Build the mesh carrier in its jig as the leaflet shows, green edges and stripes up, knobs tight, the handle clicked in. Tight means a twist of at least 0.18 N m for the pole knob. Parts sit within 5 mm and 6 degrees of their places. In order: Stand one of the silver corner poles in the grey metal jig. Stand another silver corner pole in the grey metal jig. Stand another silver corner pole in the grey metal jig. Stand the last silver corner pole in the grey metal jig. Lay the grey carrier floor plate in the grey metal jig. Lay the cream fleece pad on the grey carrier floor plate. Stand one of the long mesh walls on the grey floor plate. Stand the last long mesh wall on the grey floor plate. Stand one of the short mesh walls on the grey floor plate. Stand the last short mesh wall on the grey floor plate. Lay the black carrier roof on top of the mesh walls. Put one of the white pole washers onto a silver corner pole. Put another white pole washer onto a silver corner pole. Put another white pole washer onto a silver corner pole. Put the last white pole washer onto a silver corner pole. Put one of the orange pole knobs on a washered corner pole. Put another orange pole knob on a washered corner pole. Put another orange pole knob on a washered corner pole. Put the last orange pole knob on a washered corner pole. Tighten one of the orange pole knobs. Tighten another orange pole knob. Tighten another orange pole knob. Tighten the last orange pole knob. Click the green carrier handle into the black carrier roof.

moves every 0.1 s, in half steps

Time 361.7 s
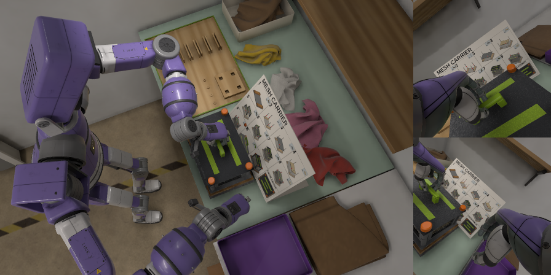C569 R508787294500600500581500559036t515521624i523572625m507573625r490540566e433725232 L495803358502600499407502464010t515465623i524440625m505440625r490456555e450749422

hold
L501502502
L501502502
Lt503473488m500514493
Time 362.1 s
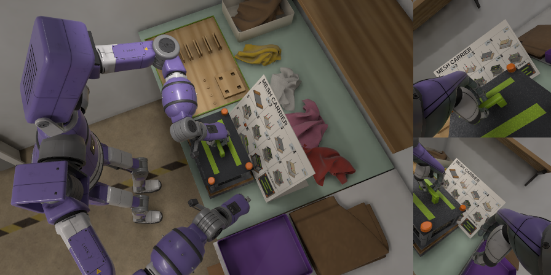C569 R508787294500600500581500559036t515521624i523572625m507573625r490540566e433725232 L495803358502600499407502464010t515465623i524440625m506440625r490456555e450750422

Lt504468485i497516494m500517492
Lt505463480i496519492m499520490
L501504502t505462478m498520489
L502506499t505460478i496521491m496521489
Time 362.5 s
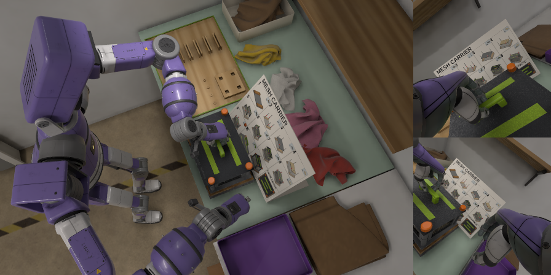C569 R508787295500600500581500559036t515521624i523572625m507573625r490540566e433725232 L495804358502600499407502464010t516465623i523440625m510440624r490456555e450750422

L502508499m495521489
L501510502
L501512502e501498502
hold
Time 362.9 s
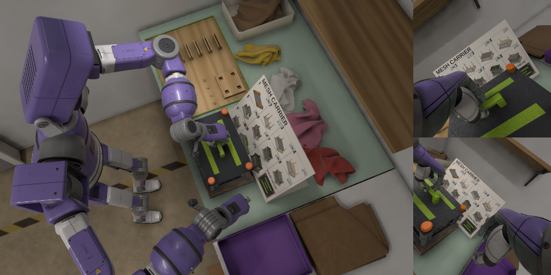C569 R507787294500600500581500559036t515521624i523572625m507573625r490540566e433725232 L495804357503600499407502464010t515465624i521441624m507441624r490456555e450749422

hold
L500508504
L500504504
L500500504
L500496504
